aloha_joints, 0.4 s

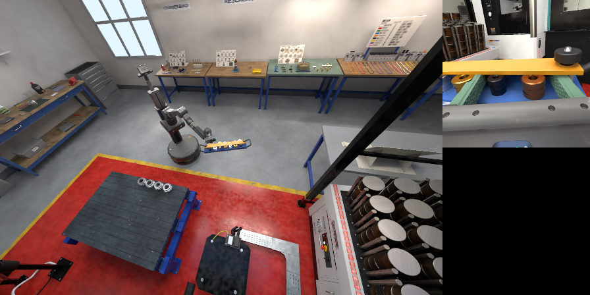R joints -7 73 40 -127 39 -47, 990 40 209, 92 -39 3, -39 -92 0, 97. Torso joints 416. Base. Camera 1838 -422 1317, -53 35 -77, 65 75 -11
[-0.120, 1.274, 0.705, -2.217, 0.675, -0.816, 0.88, 0.416, 0.000, 0.000, 0.000]

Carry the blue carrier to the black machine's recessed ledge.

[-0.118, 1.283, 0.676, -2.273, 0.720, -0.635, 0.93, 0.417, -0.064, -0.101, 0.001]
